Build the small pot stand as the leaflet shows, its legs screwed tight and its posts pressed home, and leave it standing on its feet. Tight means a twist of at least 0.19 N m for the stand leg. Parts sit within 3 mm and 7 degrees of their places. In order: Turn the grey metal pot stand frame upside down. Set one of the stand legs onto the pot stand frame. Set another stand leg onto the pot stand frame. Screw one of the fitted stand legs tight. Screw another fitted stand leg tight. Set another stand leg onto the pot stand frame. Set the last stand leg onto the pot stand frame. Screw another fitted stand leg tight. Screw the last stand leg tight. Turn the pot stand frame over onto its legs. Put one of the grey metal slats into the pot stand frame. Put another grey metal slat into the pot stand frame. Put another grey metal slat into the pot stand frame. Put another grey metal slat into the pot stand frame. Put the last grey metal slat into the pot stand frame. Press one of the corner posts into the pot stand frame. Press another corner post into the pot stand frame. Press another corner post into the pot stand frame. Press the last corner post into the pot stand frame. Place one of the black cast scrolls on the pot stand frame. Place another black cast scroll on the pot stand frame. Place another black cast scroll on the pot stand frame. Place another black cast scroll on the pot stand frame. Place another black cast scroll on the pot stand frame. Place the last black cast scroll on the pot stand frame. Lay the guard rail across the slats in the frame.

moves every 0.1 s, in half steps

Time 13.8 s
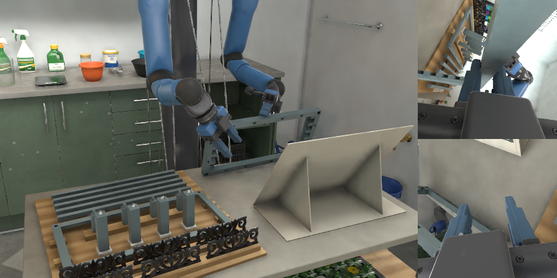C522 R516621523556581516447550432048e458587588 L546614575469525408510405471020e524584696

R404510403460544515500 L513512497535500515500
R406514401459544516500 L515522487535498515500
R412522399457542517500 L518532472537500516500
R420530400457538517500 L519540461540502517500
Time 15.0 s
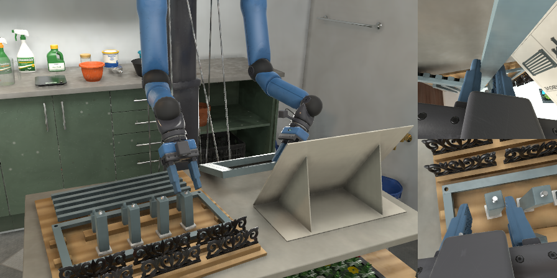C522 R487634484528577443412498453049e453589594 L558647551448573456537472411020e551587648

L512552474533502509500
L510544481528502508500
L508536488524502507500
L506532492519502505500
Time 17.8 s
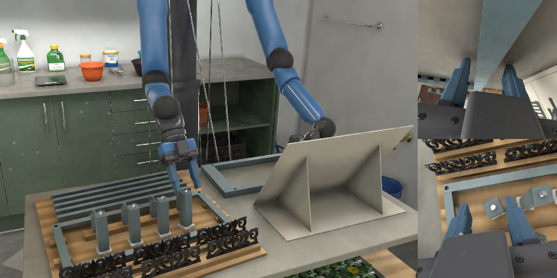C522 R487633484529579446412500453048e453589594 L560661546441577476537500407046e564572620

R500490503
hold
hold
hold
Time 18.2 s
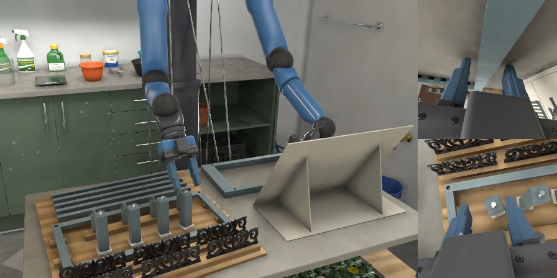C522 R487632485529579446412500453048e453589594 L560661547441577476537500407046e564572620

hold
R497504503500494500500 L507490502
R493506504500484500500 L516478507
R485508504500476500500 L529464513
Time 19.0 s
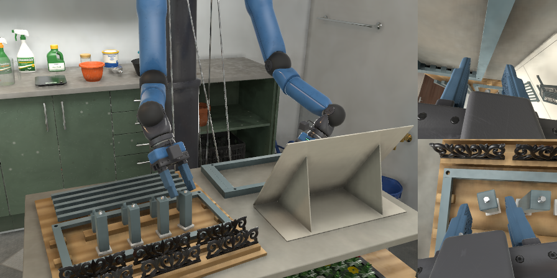C522 R484637485541579454426500433048e451588590 L568650550441577476537499407046e564577628

R522544474500498500460
R519534476498500501460
R513524487500500500460
R505510496500500500500
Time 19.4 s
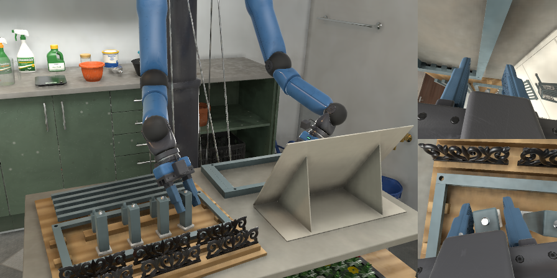C522 R488646480542579455427500432036e453586584 L569649550441577476537500407046e564577628

R500502500500500500464
hold
hold
hold
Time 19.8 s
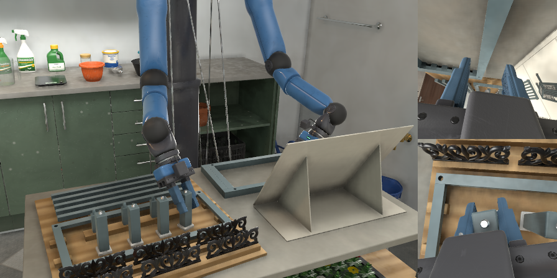C522 R488646480542579455427500432029e453586584 L569649550441577476537500407046e564577628

hold
hold
hold
L500498503
L499498506
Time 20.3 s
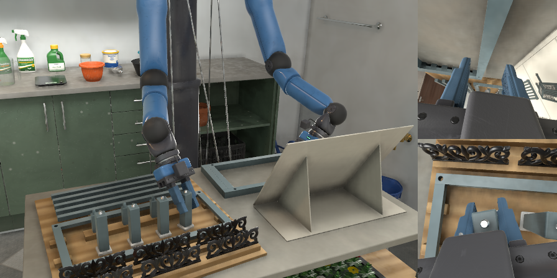C522 R488646480542579455427500432029e453586584 L569649550441577476537500407046e564577629

L500498503
hold
hold
R501486502 L493492495493502501510
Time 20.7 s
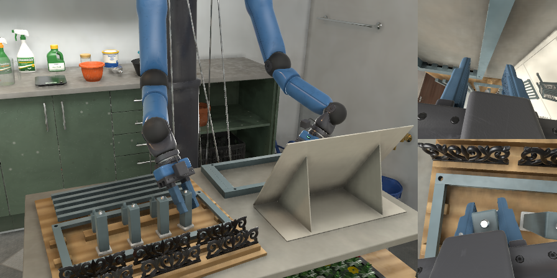C522 R488646480542579455427500432029e453586584 L569649551441577476537500407046e564577629

R503472503 L484480490483504501500
R505458506505502496500 L470464483467506501500
R510448512511502491500 L461452478456510503500
R518450524520504481500 L454444473449512503500
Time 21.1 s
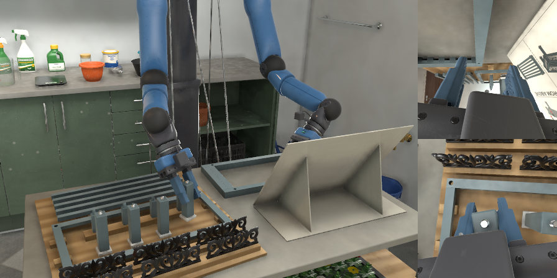C522 R490637481544579458426505433029e453586585 L563642547438569463532479408056e560582635

R525458534530508473500 L452440470444512502500
R533462537537508467500 L449438467442512501500
R540464542542508463500 L448436468443514503500
R541464544542510463500 L450434471443514503500
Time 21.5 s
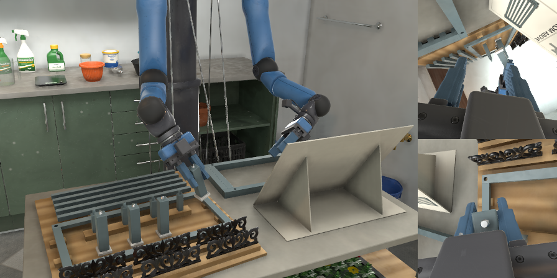C522 R497629489560576475427540444029e452586583 L552628540433548444524442422056e554585642

R541462544542510463500 L450434474443512503500
R541460547544510462500 L448436475443512503500
R541458547542510460500 L448436478443514503500
R540458545542508460500 L451440478446512503500
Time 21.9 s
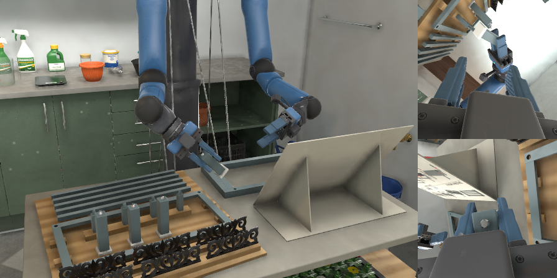C522 R505621498577563490438570465029e452586583 L542616534427524436519417448056e552586643

R538458544544508462500 L456446482451510504500
R536458540544510462500 L469460487464508501500
R535460539542510463500 L480474491477506501500
R533462537539508465500 L490486498488502502500
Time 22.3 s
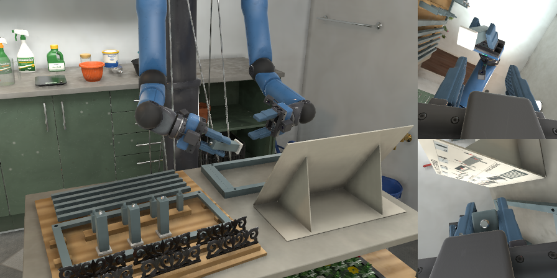C522 R514611508593537502463593500029e452587587 L533605530422501437517404477056e551585640

R531464531535508466500
R522474523527506476500
R513482515516504484500 L500500500
R506490508506502492500
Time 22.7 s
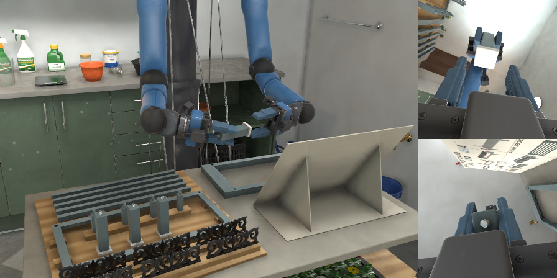C522 R519605514598518503482596521029e452588591 L533604530422500437518404478056e551585640

hold
hold
hold
L492498496499502498500
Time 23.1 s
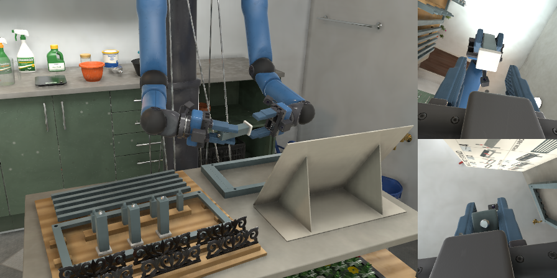C522 R519605514598517503483596521029e452588591 L533605530422500437518404478056e551585640

L484498490497502500500
L476498481497500500500
R500500500502500499500 L474498478497500500460
L478498479500500500460
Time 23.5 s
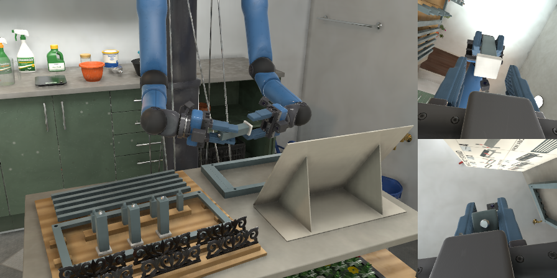C522 R519605514599517503483596521029e452588591 L528604526421499438517403480056e550584636

L486498486500500500460
L493498495
L497500500500498500460
hold
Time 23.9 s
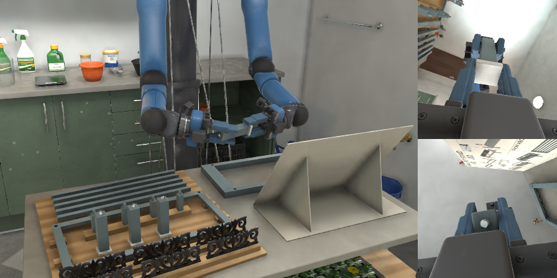C522 R519605514599517503483596522029e452588591 L526604524422499438517404480033e550583635

L500498500500500500500
hold
hold
R500500500500500500519
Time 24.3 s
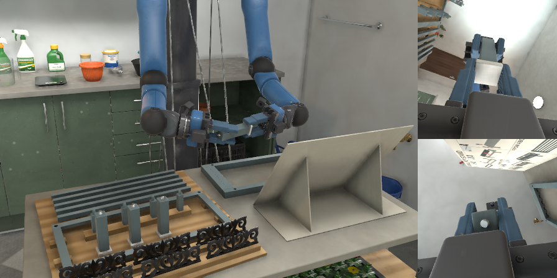C522 R519605514599517503483596522029e452588591 L526604524421499438517404480033e550583635

hold
hold
R498500501498500501500
hold
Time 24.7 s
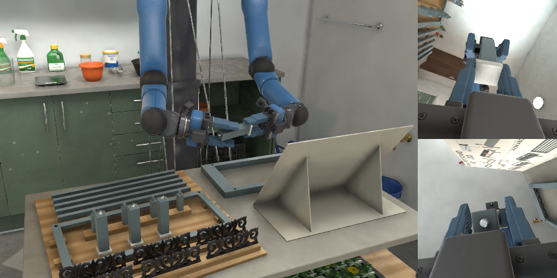C522 R519605514599517503483596522048e452588591 L526604524422499438517404480033e550583635

R495498504
R487494516
R474490529498500501500
R453490534492500509500 L498502501506496498500
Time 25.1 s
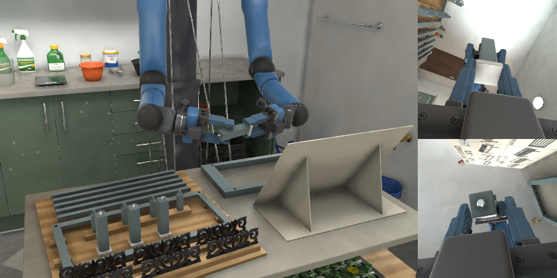C522 R516604517598518503482596521048e451589595 L526604524422499438517404480033e550583635

R434492531486500517500 L498508501515492493500
R423502514474500529500 L497516503527488486500
R418516492466500541500 L496522501537484482500
R419528468464502548500 L496526501543480480500
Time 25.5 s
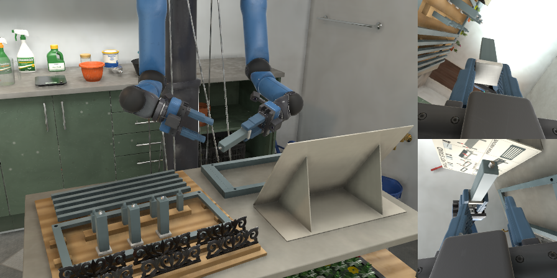C522 R498606519590542495458591501048e449590601 L525609525430524433509410458033e547585641

R421534451465504552500 L496528501546478478500
R424536436465504552500 L498528501548478476500
R426538426465504552500 L501528504548476476500
R429542416464504553500 L501528507546476478500
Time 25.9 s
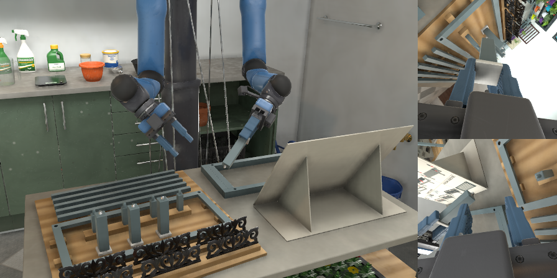C522 R481614505568570478426565481048e448589597 L525615526450560437504429429033e544586642

R432544411462502552500 L501526507546476478500
R443548409461496550500 L501524507549476478500
R456554409461492550500 L500524510549476478500
R475562417461490547500 L500524510548478476500
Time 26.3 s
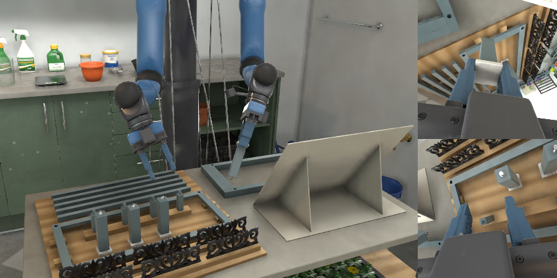C522 R470625485541581457410526464048e448588590 L525621528473586458509459409033e541583633

R490566428463486540500 L500524513548478476500
R498554450471486531500 L499520514548478476500
R503538472481490521500 L499518514546478478500
R504520489490496510500 L500520513537482482500
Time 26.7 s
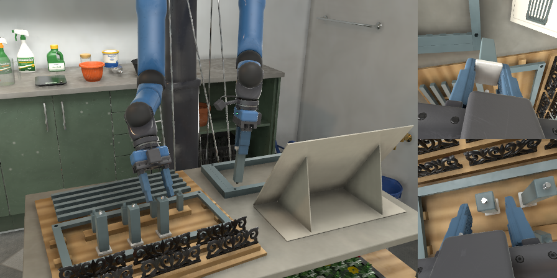C522 R470636476529579446411501454048e450587587 L525626530494599489521490403033e536574618

L500522510528488487500
L501518507515494493500
L500512503506498498500
hold
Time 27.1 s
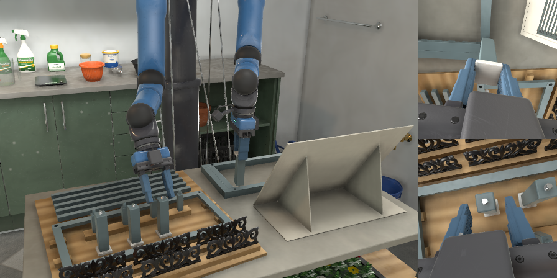C522 R470637476528579445411500454048e450587587 L525630531499600500525500403033e534569611

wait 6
R498498501
hold
hold
R500500500
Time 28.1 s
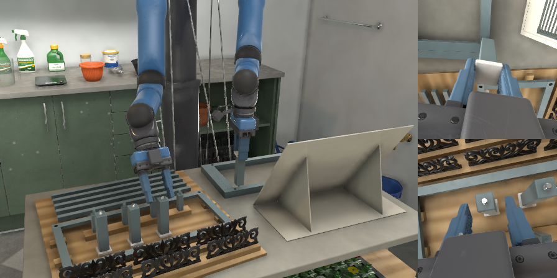C522 R470636476528579445411500454048e450587587 L525630531499600499524500403033e534569611

R502502499 L498500501
R503510495 L494502502
R508520491 L490504503499500498500
R513530481 L488504502
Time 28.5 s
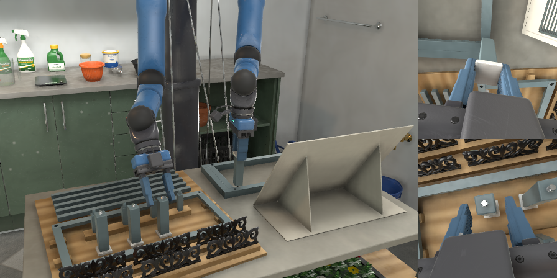C522 R471639475528579445411500454048e450587586 L524630532499600499524499403033e533570611

R517534476499500498460 L487504503
R513530481499500498460 L491504502
R508518488500500500460 L496504501
R503508495500500500460 L498504501499500498500
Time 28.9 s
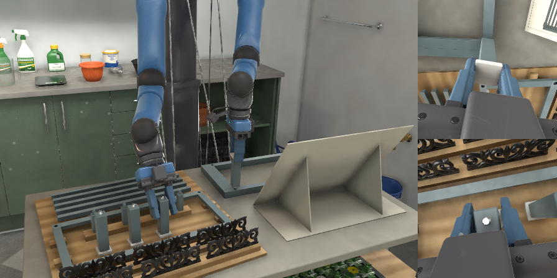C522 R474646470529579445411500454030e451585581 L522631532499600499524499403033e532570612

R500502500500500500470 L500504500
L500506500
R498500501 L500506500
L500506500
